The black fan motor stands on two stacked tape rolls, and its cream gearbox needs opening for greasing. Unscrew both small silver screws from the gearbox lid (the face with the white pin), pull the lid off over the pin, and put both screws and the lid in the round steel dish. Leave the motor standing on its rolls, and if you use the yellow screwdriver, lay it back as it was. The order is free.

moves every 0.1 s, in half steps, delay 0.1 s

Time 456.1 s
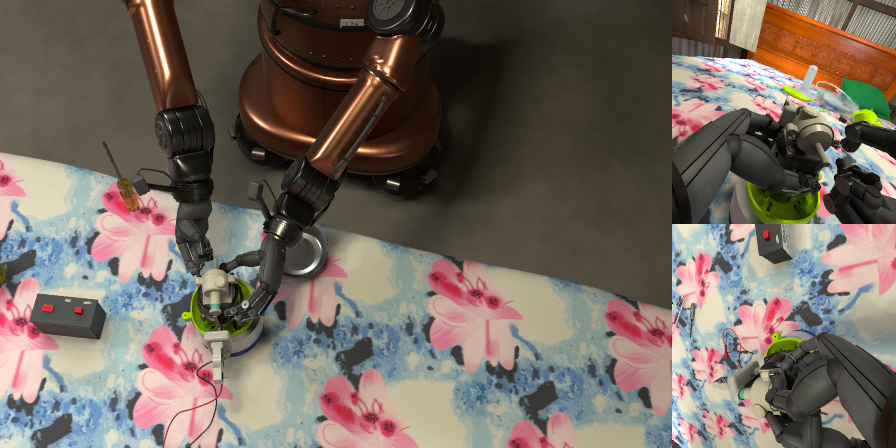C563 R452776369534520408468594508005t515527590i515552592m505537562r492534555e435713479 L461783364413534465463501593056t512497604i517429606m503429605r489426603e530734459

hold
R502498498
R501498494
R501500494
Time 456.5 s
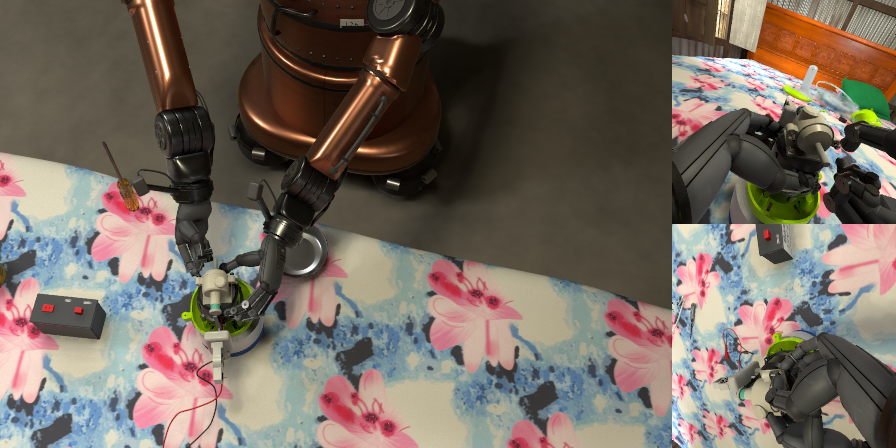C563 R452776369534520408468594508005t515527590i515552592m505537562r492534555e436713479 L461783364413534465463501593056t512497604i517429606m503429605r489426603e530734459

R502500496
R502500496
hold
R500498498
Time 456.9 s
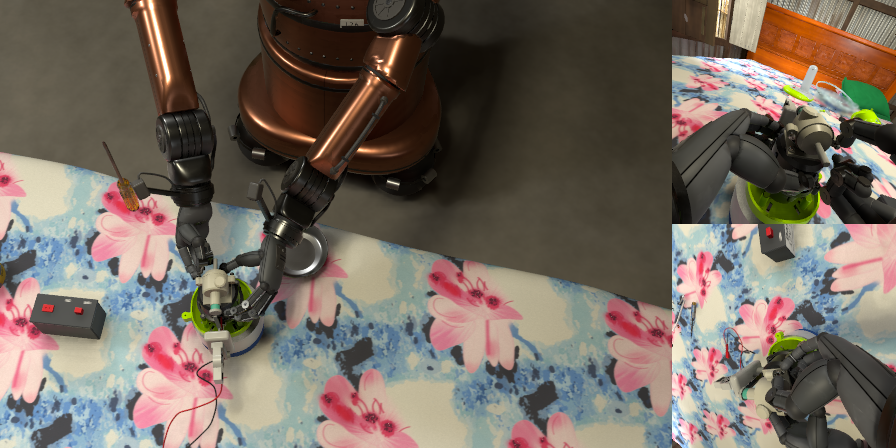C563 R453776368534520408468594508005t515527590i515552592m505537562r492534555e437715479 L461783364413534465463501593056t512497604i517429606m503429605r489426603e530734459

hold
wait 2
Rt500506500i501495500
hold
Ri501495500
